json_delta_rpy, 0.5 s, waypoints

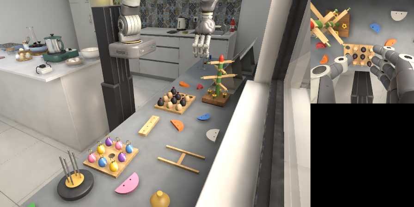R 523 42 1170, 0 0 -100, 2 -100 0, 45, tips 0 -35 176, 30 33 178, 0 33 178, -30 34 178. Base. Camera 840 -1044 1451, -45 76 -48, 87 49 -3

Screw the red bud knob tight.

{"arm": {"position": {"x": 60.9, "y": 153.8, "z": -7.0}, "rotation": {"roll": 0.0, "pitch": -0.2, "yaw": 25.2}, "thumb": {"thumb_x": 0.0, "thumb_y": -0.1, "thumb_z": -0.1}, "index": {"index_x": 0.0, "index_y": -0.3, "index_z": -0.1}, "middle": {"middle_x": 0.0, "middle_y": 0.1, "middle_z": -0.1}, "ring": {"ring_x": 0.0, "ring_y": -0.5, "ring_z": -0.1}}, "base": {"forward": -0.1, "left": 0.0, "turn_left": 0.0}}
